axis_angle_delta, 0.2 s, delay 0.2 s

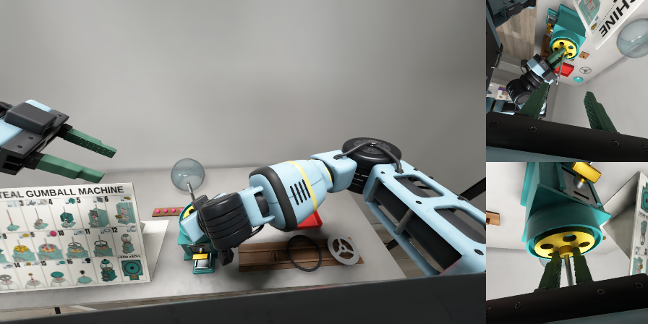R 362 96 169, 52 42 -75, -62 78 0, 20. L 359 238 372, 11 -66 -74, 99 17 0, 59. Base. Camera 116 -7 575, 74 -6 -67, -8 -100 0

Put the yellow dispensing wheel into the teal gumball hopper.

right position: 0.0 0.0 -0.9; gripper: 0.0
left rotation: 0.90 0.14 0.42 0.1
base: 0.0 0.0 0.0
